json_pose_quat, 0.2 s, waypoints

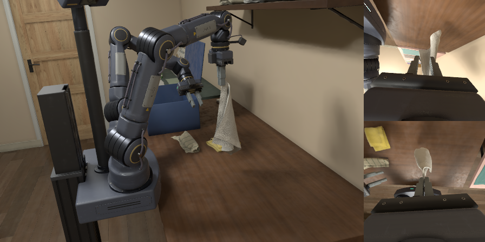R 451 -53 430, -1 0 -100, 11 -99 0, 3. L 402 148 296, 11 -76 -64, 99 14 0, 28. Base. Camera 52 -1200 711, 19 92 -33, 97 -23 -8
{"right": {"position": [0.451, -0.053, 0.430], "rotation": [0.001, -0.998, -0.056, 0.004], "gripper": 0.003}, "left": {"position": [0.402, 0.148, 0.296], "rotation": [0.318, 0.594, 0.685, -0.277], "gripper": 0.028}, "base": [0.000, 0.000, 0.000]}

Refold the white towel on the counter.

{"right": {"position": [0.455, -0.055, 0.429], "rotation": [-0.001, -1.000, 0.027, 0.000], "gripper": 0.001}, "left": {"position": [0.403, 0.149, 0.296], "rotation": [0.322, 0.584, 0.693, -0.273]}}
